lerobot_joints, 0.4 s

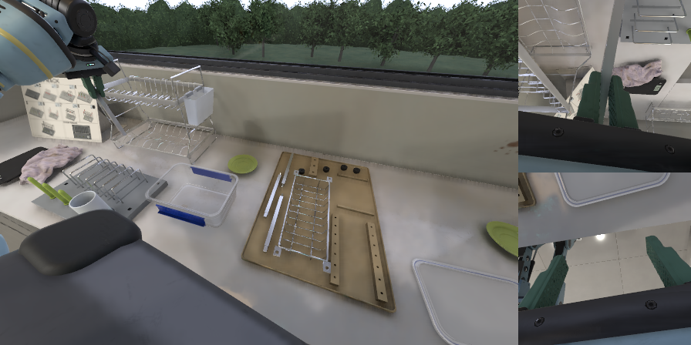R joints 124 79 -74 123 108 -111 36, 354 -381 1107, 0 0 -100, 20 -98 0, 90. L joints 154 73 -110 70 64 -105 -112, 441 719 1173, 2 49 -87, -99 12 4, 11. Torso joints 437. Base. Head 26 43. Camera 171 37 1353, 65 33 -68, 45 -90 0
{"right_j1.pos": 124.3, "right_j2.pos": 79.1, "right_j3.pos": -74.0, "right_j4.pos": 123.4, "right_j5.pos": 107.6, "right_j6.pos": -110.9, "right_j7.pos": 36.2, "right_grip.pos": 81, "left_j1.pos": 153.6, "left_j2.pos": 73.5, "left_j3.pos": -110.4, "left_j4.pos": 69.8, "left_j5.pos": 63.9, "left_j6.pos": -104.7, "left_j7.pos": -112.1, "left_grip.pos": 10, "t1.pos": 436.6, "forward.pos": 0.0, "left.pos": 0.0, "turn_left.pos": 0.0, "pan.pos": 26.5, "tilt.pos": 43.1}

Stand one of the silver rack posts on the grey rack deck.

{"right_j1.pos": 124.2, "right_j2.pos": 79.1, "right_j3.pos": -74.0, "right_j4.pos": 123.4, "right_j5.pos": 107.6, "right_j6.pos": -110.8, "right_j7.pos": 36.2, "right_grip.pos": 81, "left_j1.pos": 150.5, "left_j2.pos": 79.7, "left_j3.pos": -112.8, "left_j4.pos": 66.9, "left_j5.pos": 50.5, "left_j6.pos": -93.6, "left_j7.pos": -111.1, "left_grip.pos": 0, "t1.pos": 437.1, "forward.pos": 0.0, "left.pos": -0.1, "turn_left.pos": 0.0, "pan.pos": 26.5, "tilt.pos": 43.1}
